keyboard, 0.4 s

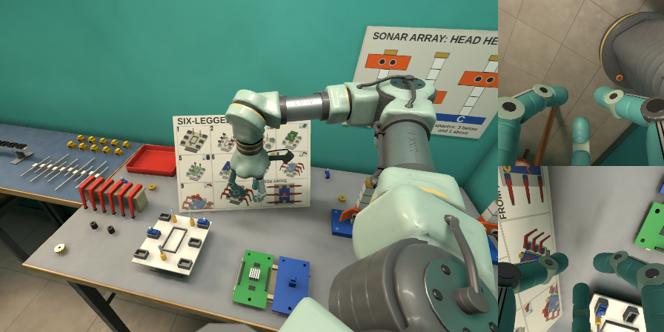R 7 455 471, 3 100 9, -46 9 -88, 29, tips 0 -23 147, 19 11 147, -19 11 147. L -432 321 -79, 0 100 0, 68 0 74, 30, tips 0 23 147, 20 -11 147, -20 -11 147. Base. Head -47 38. Camera 603, 0 62 79, 100 0 0

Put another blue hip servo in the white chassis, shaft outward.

R> d98 r19 w37 e12 j1 x1
